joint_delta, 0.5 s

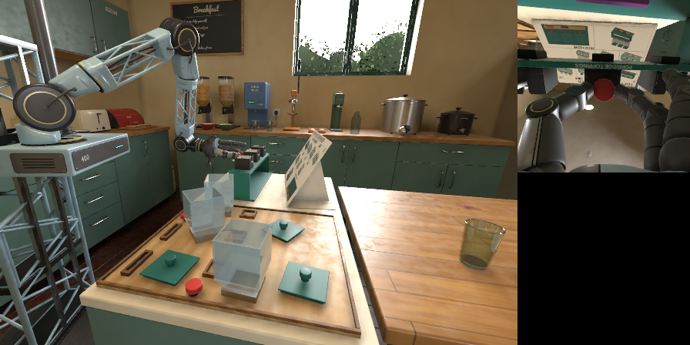R joints -33 54 24 123 59 -94 -104, 626 352 157, 96 -20 -18, 21 98 1, 28, tips 0 -26 175, 30 94 176, 0 25 177, -30 94 176. Torso joints 495. Base. Camera 651 -779 394, 7 96 -28, 100 -7 1

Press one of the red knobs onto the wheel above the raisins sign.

R502500498498497503499485t500525490i500500500m500461481r500501500 B500500500
